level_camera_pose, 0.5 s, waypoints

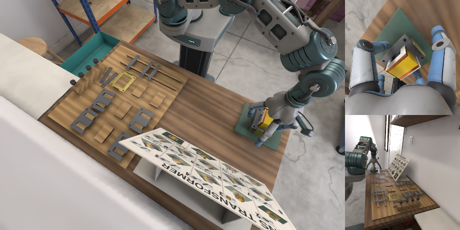R 359 571 242, 0 100 0, -88 0 48, 88, tips 0 -52 157, 97 0 156, 0 55 158, -97 0 156. Base. Camera 617, 1 91 42, 100 -1 0
R590643310500600500412500548088t500500500i500500500m500500500r500500500 B500500500

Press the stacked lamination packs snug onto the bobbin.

R589643311500600500412500547089i501500499 B500500501
